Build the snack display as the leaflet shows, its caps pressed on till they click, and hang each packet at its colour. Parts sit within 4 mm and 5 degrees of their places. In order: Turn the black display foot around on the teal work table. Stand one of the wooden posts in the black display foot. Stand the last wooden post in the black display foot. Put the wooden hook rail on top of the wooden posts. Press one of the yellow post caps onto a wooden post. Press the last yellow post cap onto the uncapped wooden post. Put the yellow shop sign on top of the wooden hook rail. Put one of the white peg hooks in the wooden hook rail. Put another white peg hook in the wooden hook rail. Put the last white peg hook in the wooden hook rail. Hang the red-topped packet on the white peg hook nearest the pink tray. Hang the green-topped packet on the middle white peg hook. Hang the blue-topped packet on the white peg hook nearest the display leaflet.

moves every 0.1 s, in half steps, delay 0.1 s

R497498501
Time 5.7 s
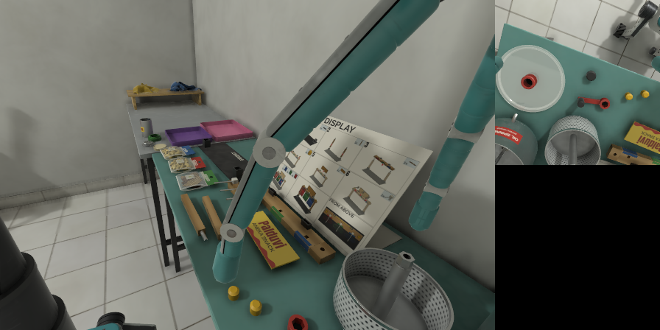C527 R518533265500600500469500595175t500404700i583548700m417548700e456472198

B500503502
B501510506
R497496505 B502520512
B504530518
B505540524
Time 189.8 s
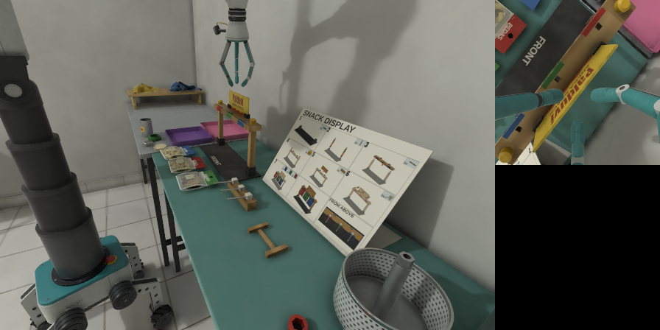C527 R488531478501598518580488559035t500476699i521512699m480512700e465423384

R486486452497454491500
R485492451497454491500
R483498450497456491500
R484500448497456491500
R484504448497456491500e503516449
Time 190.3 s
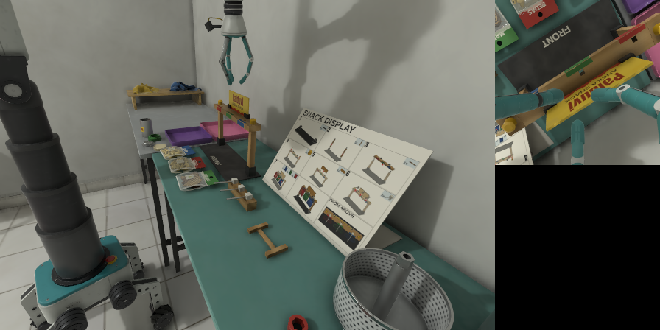C527 R486529468502599517558485580035t500476699i521512699m480512700e465421373

R485504451496456492500
R485506451496456492500
R486508452496454492500e496502456
R485510451497454491500e491492463
R485512451497454491500
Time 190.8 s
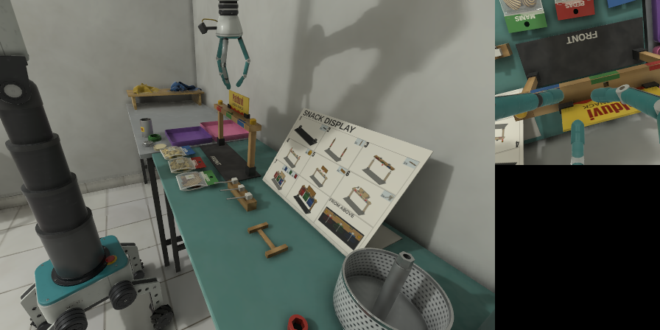C527 R484530457503599515527485595035t500476699i521512699m480512700e465423363

R484512453496456492500
R485512451496456492500
R486514452496456492500
R485514454496458492500
R486512457496464492500
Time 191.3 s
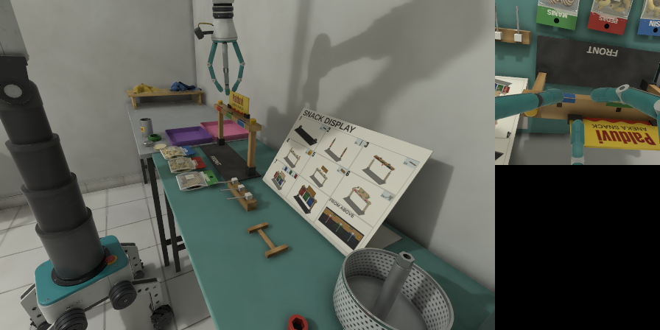C527 R481534447505599514493486599035t500476699i521512699m480512700e463423354

R486512459496470495500
R490508472
R493504486498492499500
hold
hold
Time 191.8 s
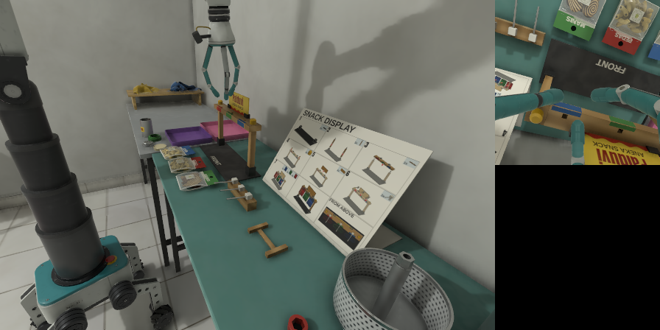C527 R479536439505599513473489596035t500476699i521512699m480512700e462426347

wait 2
R498496499
R503496495501498498500
R512496486499496497500
R521496476499494494500e494502477
R532494464497494493500e490498472
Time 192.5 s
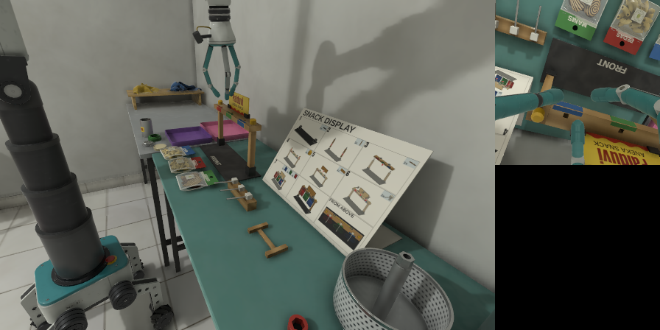C527 R480536439506599513472489595035t500476699i521512699m480512700e462426346

R541494450497492491500e486498464
R549494439495488489500e483500454
R557496427493486488500e480502448
R562496416493482486500e476504443
R561500406492480487500e472508438
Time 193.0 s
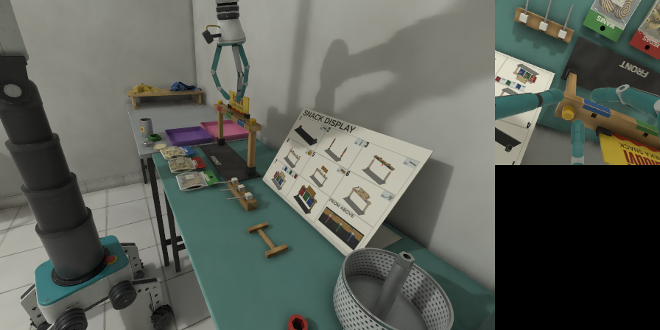C527 R489536429511599512465493594035t500476699i521512699m480512700e459425339

R558504399492478487500e470514434
R553510396491476489500e470520434
R547518394488474489500e470526434
R538526393487470491500e469534435
R529536396488466492500e469542438
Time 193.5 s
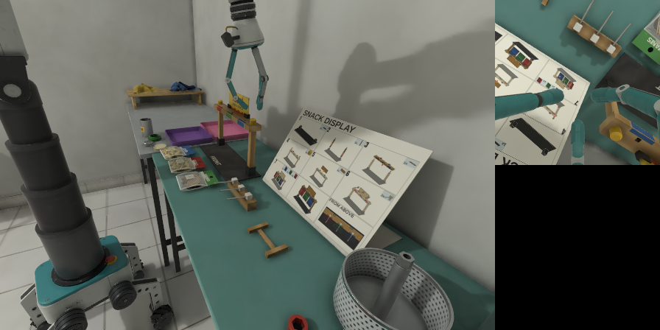C527 R504537406518598509449502586035t500476699i521512699m480512700e453428324

R519546404489462495500e472552442
R511554416488460497500e474558446
R503564427488456497500e478566454
R494570441488452499500e481568460
R487576455488448499500e485574468
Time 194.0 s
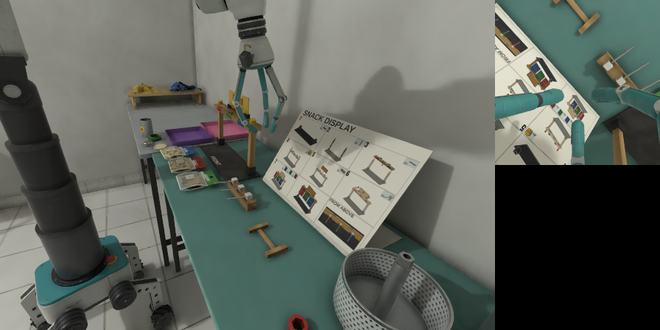C527 R509548385519598506427510568035t500476699i521512699m480512700e446439312

R481578470490444500500e492578480
R477580487490442500500e494578484
R476578500490440500500e502574494
R472576513490440500500
R471570521490440500500
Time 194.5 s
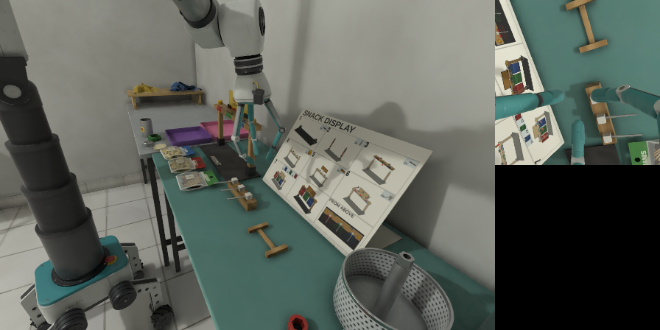C527 R506565379516598507406513531035t500476699i521512699m480512700e444454307

R473564530493442500500e513560516
R473558533493442500500e512550518
R477550538494444498500e514542522
R477546538494448498500e514538522
R481536535495454497500e514530522
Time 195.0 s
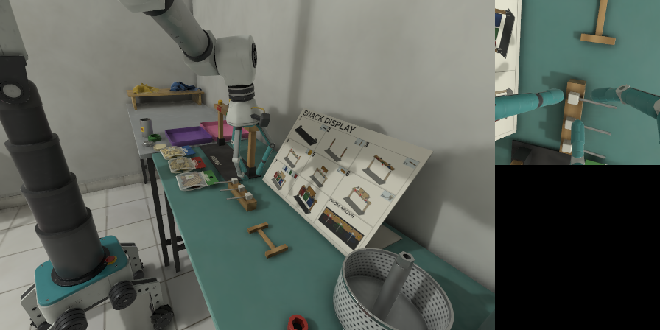C527 R500580385513599507402513487035t500476699i521512699m480512700e447467310

R483528532495460497500e514524522
R486522527495466497500e513522521
R490516522497474498500e510516517
R492512516497480498500e508510513
R493506510498488499500
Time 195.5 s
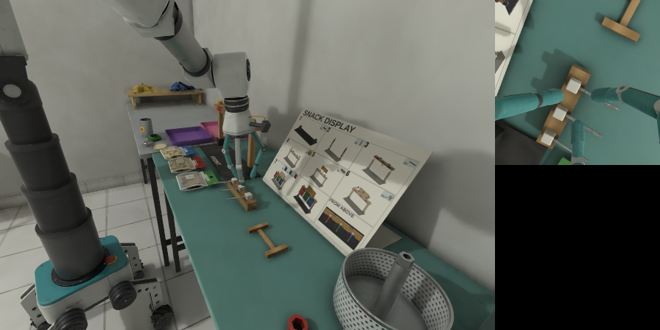C527 R498587391512599507410514459035t500476699i521512699m480512700e449472315

hold
R496498502500498500500
hold
hold
Rt500509500i502502500m497501500
Rt500516497
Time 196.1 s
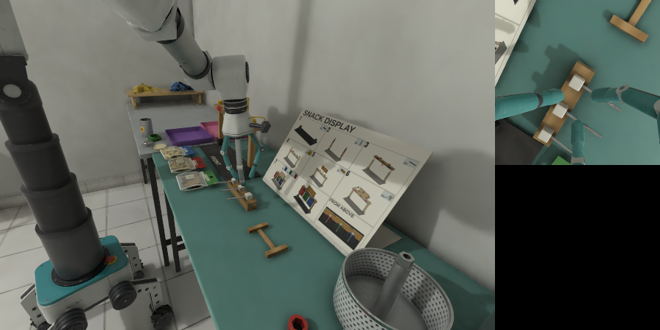C527 R497588393512599506412514454035t500476699i521512699m480512700e450473316

Rt500520494m498501500
Rt500519493
Rt500519492
Rt500518491
Rt500518490
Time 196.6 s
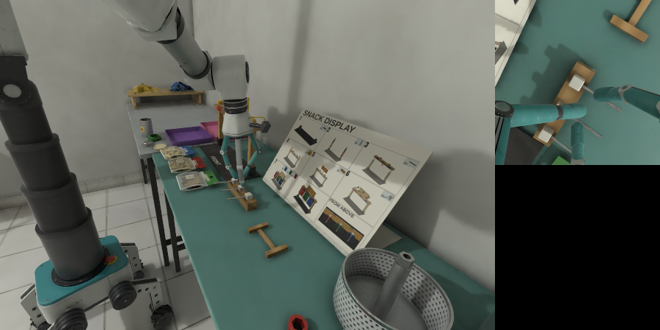C527 R497588393512599507412514454027t500507690i523514699m477513700e450473316

Rt500517489
Rt500516489
Rt500515488
Rt500515487
Rt500514487
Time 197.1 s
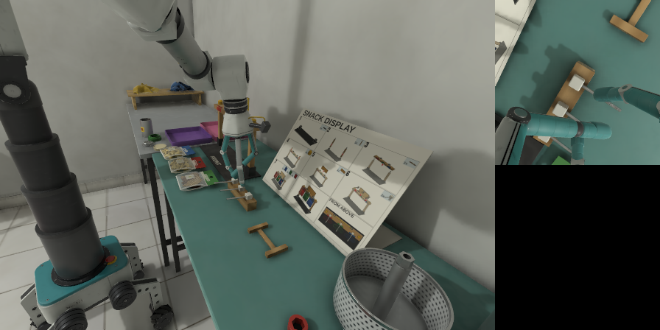C527 R497588393512599506412514454045t500534672i523514699m477513700e450473316

Rt500512489
Rt500510491
R504504501
R521518502t500505496
R529536503500502500500
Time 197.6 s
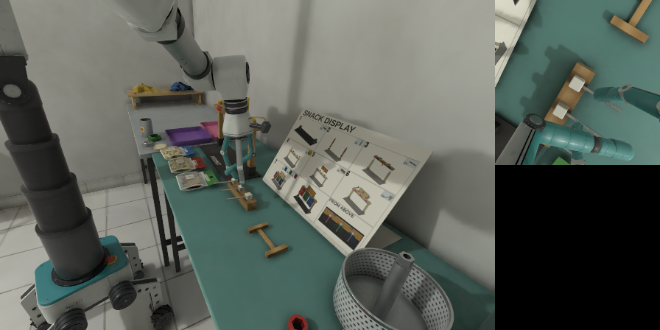C527 R498588393512599506412514454057t500551656i523514699m477513700e450473316

R527554506
R517558504
R508552503
R503536502
hold
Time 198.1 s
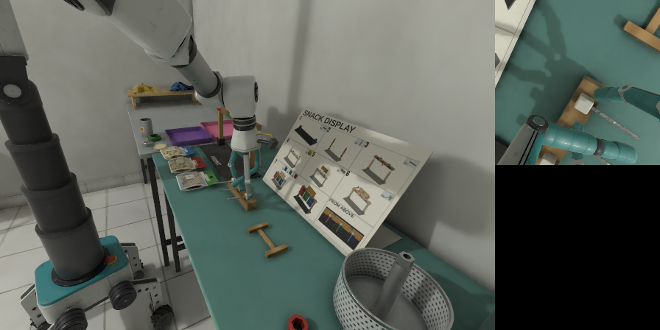C527 R503598393512599506412513454058t500553655i523514699m477513700e452480321

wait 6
R498496499
hold
hold
hold
Ri496497501m506497500
hold
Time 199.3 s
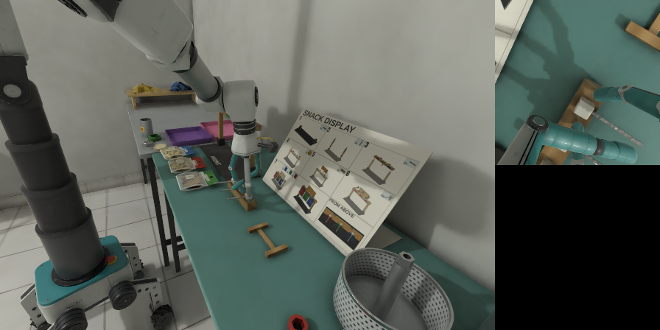C527 R503601393512599506412514455058t500553655i523514699m477513700e452481322

Ri495497501
Ri494496500m506496500
Ri493496500m506496500
Ri494497499
Ri495498499m504498500
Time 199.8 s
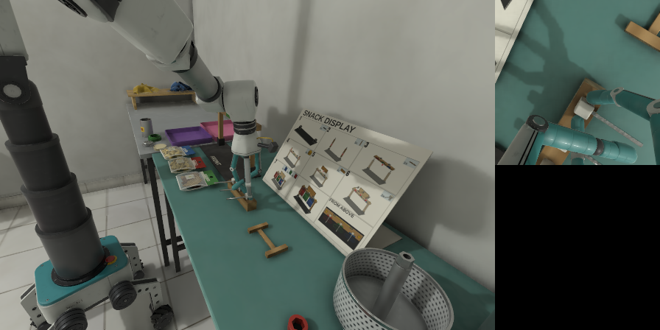C527 R503601393512599506412514455047t500553655i516509700m485509700e452481322

Ri493497498m506498499
Ri490496497m508497498
Ri489496497m509497497
Rm510498497
Ri489498497m511499497
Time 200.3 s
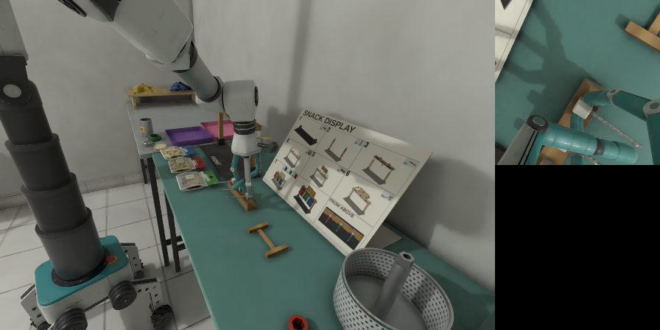C527 R503601393512599506412514455043t500553655i513507700m487507700e452481322

Ri488499497m512499497
hold
R499490502
R499476502
R497460501
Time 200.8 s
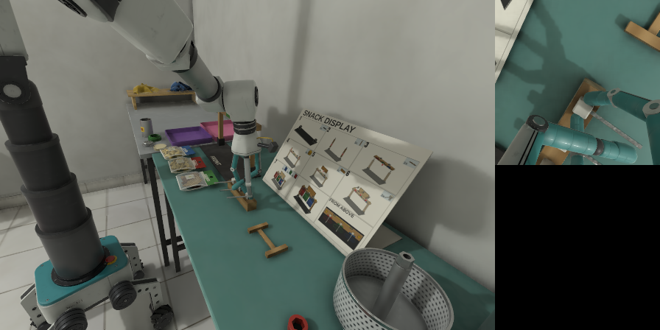C527 R503601393512599506412514455043t500553655i513507700m487507700e452481322

R496452499
R496458499
hold
hold
R497494501
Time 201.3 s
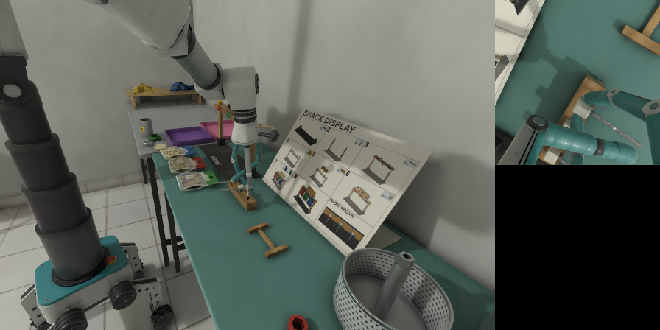C527 R503593393512599506412514455043t500553655i513507700m487507700e452477319

hold
hold
R482480502
R465462505
R443438510
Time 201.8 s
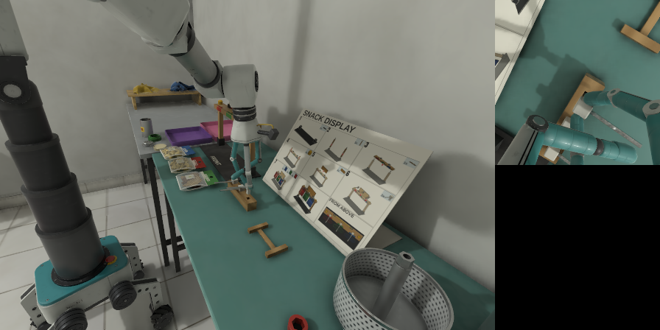C527 R502591394512599506412514455043t500553655i513507700m487507700e452477319

R426422513
R416410520
R410406529500500500500
R410404540
R412404552
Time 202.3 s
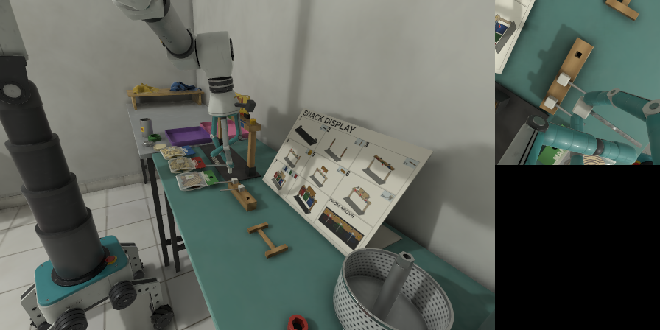C527 R486574398513599507412515455043t500553655i513507700m487507700e449469313

R417410565500500500500
R424414577
R431424591
R442430603
R452440614
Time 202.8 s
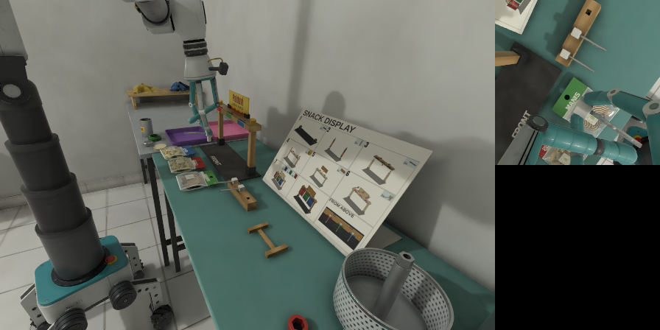C527 R470556413514599507412515455043t500553655i513507700m487507700e451470317

R461450621500502500500e550558611
R470460627
R476466631
R484474634
R493482635
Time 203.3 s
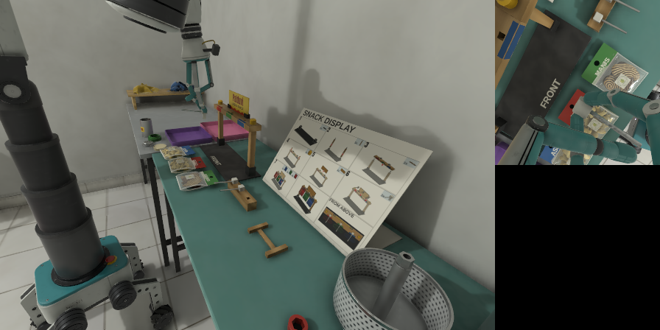C527 R464547437513599507412515456043t500553655i513507700m487507700e462484342

R499490637
R505494636501500498500
R507498635
R511502633
R516506634502500497500
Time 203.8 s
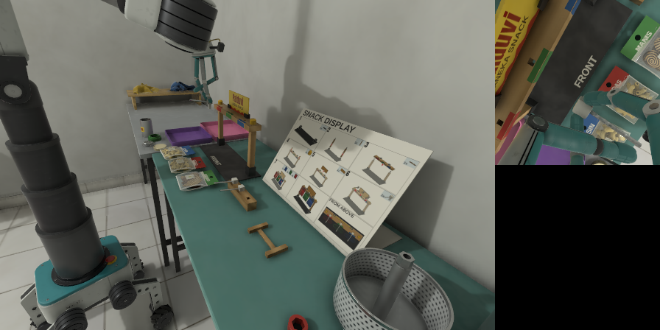C527 R464546467513599506412515456043t500553655i513507700m487507700e466490373

R516508629
R516510619
R515508602
R513508581
R510506560
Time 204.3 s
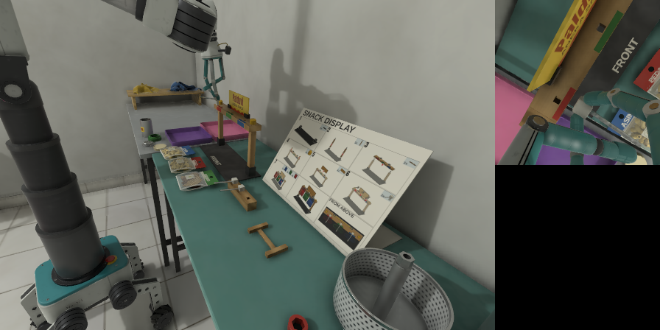C527 R469548495514599506412515456043t500553655i513507700m487507700e462491399

R505502535
hold
hold
hold
hold
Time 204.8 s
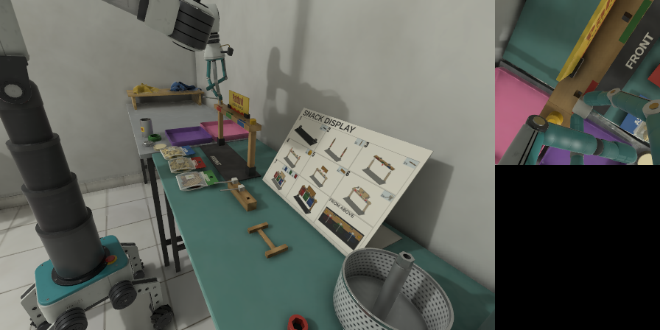C527 R470549501514599507412516456043t500553655i513507700m487507700e460490406

hold
hold
hold
R496498499
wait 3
R499498502
R502500504500502500500
R506500506
R509502508498504499500
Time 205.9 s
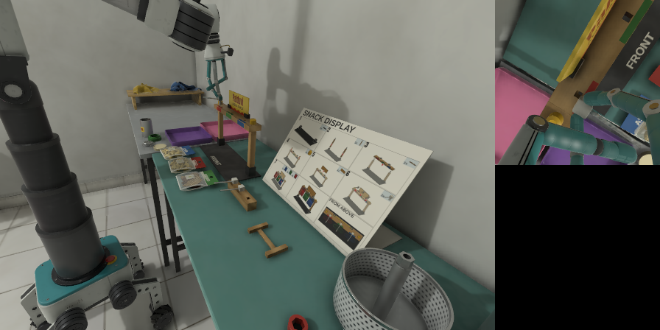C527 R470549502514599507412516456043t500553655i513507700m487507700e460490406

R507502507
R506504506
R503506502
R502508501
R497510501
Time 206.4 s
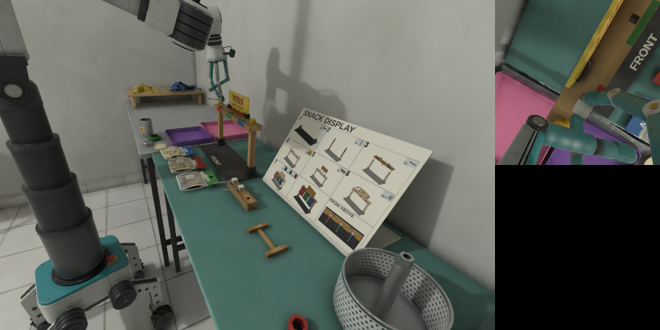C527 R472550503515599506411516457043t500553655i513507700m487507700e460490407

R497512501
R496512499
R498512499
R497512501
R497512501
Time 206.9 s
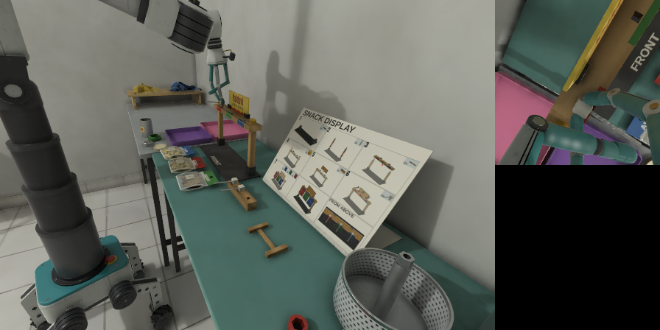C527 R472553503515599506411516457043t500553655i513507700m487507700e459492407

R497512501
R497510501
R497506501
R496502499
hold
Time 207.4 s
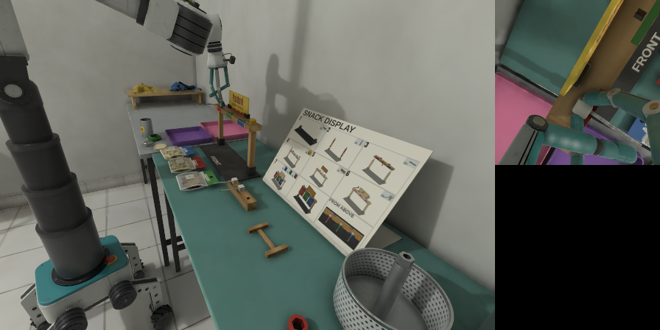C527 R473556503515599506411516457042t500553655i513507700m487507700e459493407

hold
hold
Ri505503499m495503499
Ri504502499m496502499
Ri504502499m496502499
Ri506504500m494504500
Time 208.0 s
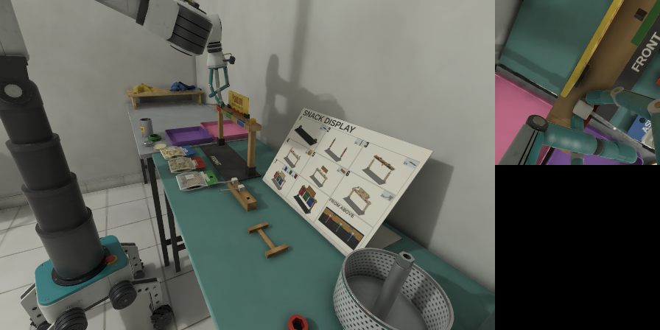C527 R472556503515599506411516457048t500553655i516509699m484509699e459493407

Ri506504500m494504500
Rm495504500
hold
hold
hold
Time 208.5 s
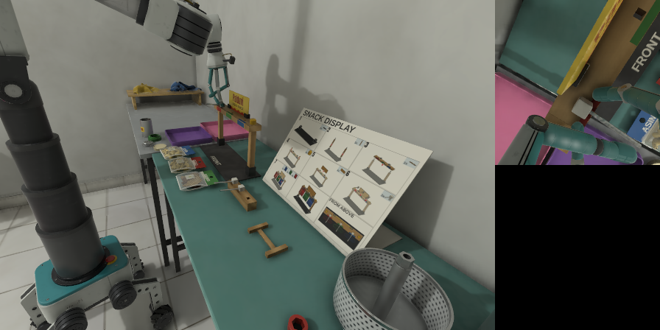C527 R472556503515599506411516457058t500553655i523513699m477513699e459493407

hold
hold
R494476498
R493458493
R493446478
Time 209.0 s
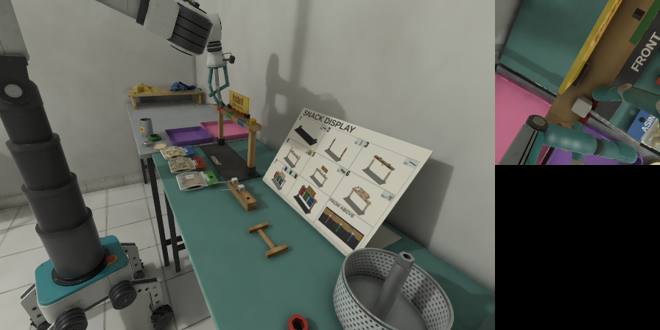C527 R472555503515599506411516457058t500553655i523513699m477513699e459493407

R496452459
R501472431500500500500
R508494406
R513516388501500498500
R519528380
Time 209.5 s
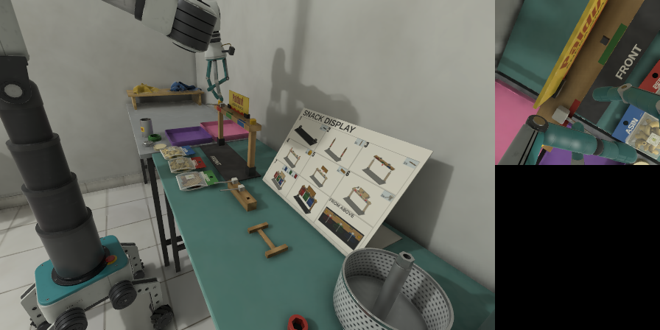C527 R472548493515599507411517457058t500553655i523513699m477513699e463491397

R518538377501498498500
R520542378
R519546380
R520548381
R519552383
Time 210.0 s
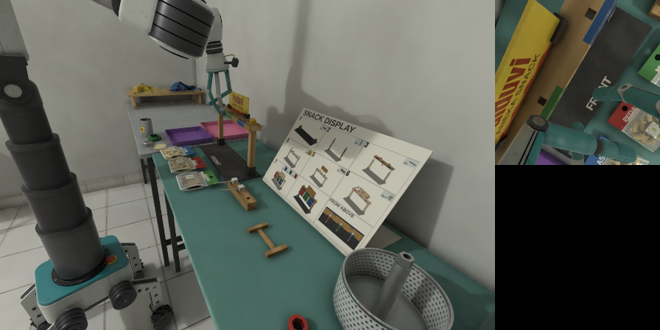C527 R478557464516598508412518457058t500553655i523513699m477513699e465493369

R519554383501498498500
R519554383
R522554382
R522554382
R521556384499500497500
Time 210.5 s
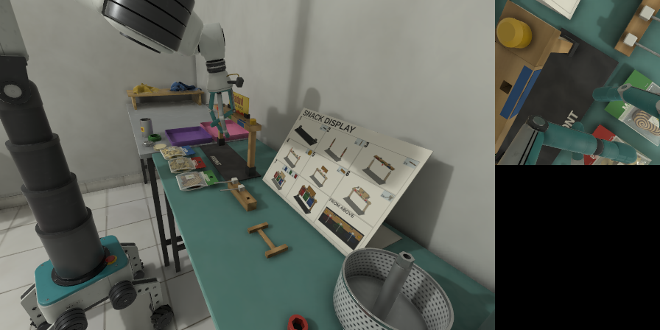C527 R483570438517598509412519456058t500553655i523513699m477513699e460490344

R520558385
R521558386501498498500
R520554393501498498500
R518550401
R513542417
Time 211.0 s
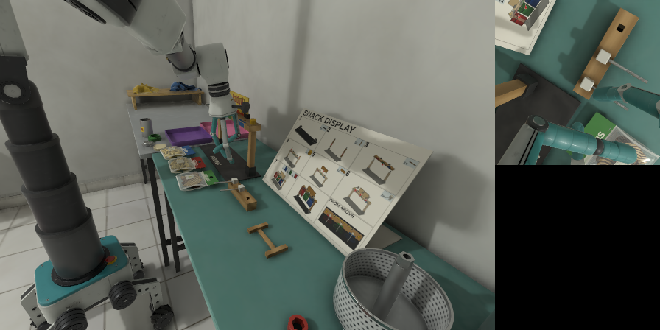C527 R488582414518598509413520456058t500553655i523513699m477513699e454483325

R510532435
R505518460
hold
R499500494
hold
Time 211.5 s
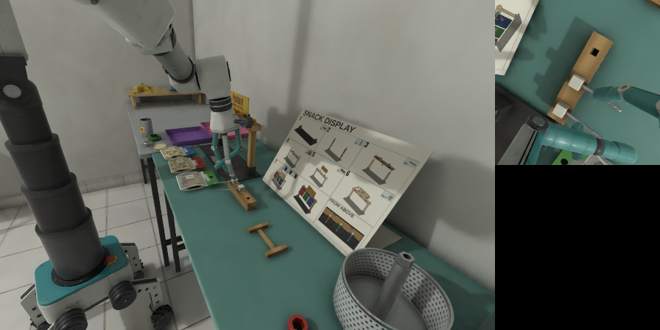C527 R490588403518598509413521456058t500553655i523513699m477513699e451478318

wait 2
R513508502
R529522503
R534542506
R529556507
R517554507
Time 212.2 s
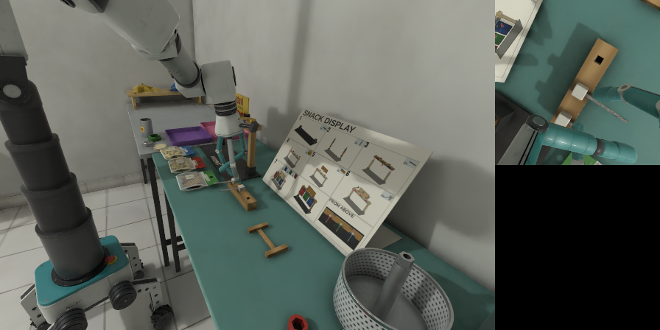C527 R494592404518598509413520456058t500553655i523513699m477513699e451480320

R508544506e505520518
R503526502
hold
hold
hold
